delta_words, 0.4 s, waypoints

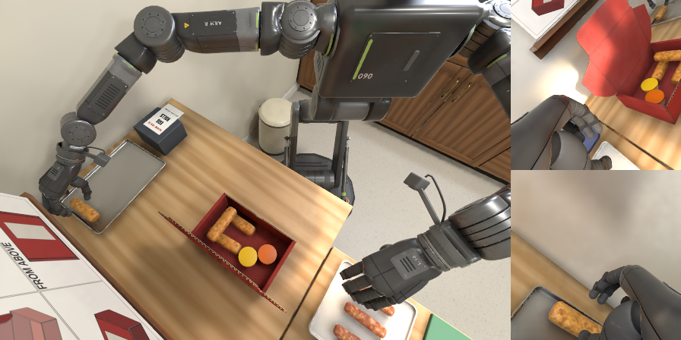R -504 615 231, -13 97 -20, -53 -24 -81, 44, tips 15 18 124, 24 76 125, 6 77 125, -10 40 66, -21 39 60. L 196 504 44, -16 98 -7, 89 17 41, 32, tips 15 -23 124, 21 -70 125, 4 -71 125, -12 -71 122, -28 -73 110. Base. Camera 1539, -1 88 48, 100 1 0

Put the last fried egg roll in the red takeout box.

R left 1 down 20 away 3 tipnear 1 tipleft 1 open 2t500499500i500501500m500501500r500500500l500500500 L right 0 open 1t500500500i500500500m500500500r500500500l500500500 B500500500
